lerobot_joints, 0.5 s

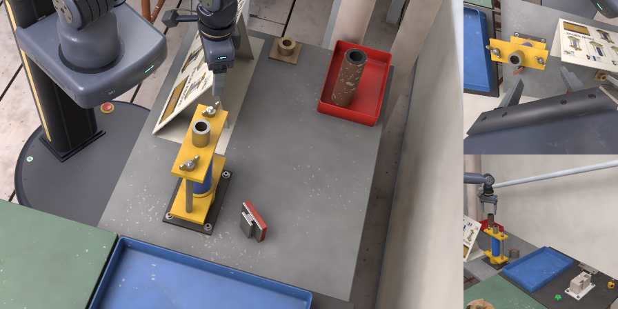R joints -4 16 79 0 84 -54, 465 26 1116, 0 -1 -100, -85 53 0, 78. Torso joints 490. Base. Camera 1044 -571 2080, -36 42 -83, 70 72 6
{"j1.pos": -3.8, "j2.pos": 16.4, "j3.pos": 79.4, "j4.pos": -0.3, "j5.pos": 84.3, "j6.pos": -54.3, "grip.pos": 71, "t1.pos": 490.4, "forward.pos": 0.0, "left.pos": 0.0, "turn_left.pos": 0.0}

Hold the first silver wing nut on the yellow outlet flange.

{"j1.pos": -3.8, "j2.pos": 16.3, "j3.pos": 78.9, "j4.pos": -0.3, "j5.pos": 84.9, "j6.pos": -54.3, "grip.pos": 73, "t1.pos": 490.3, "forward.pos": 0.0, "left.pos": 0.0, "turn_left.pos": 0.0}
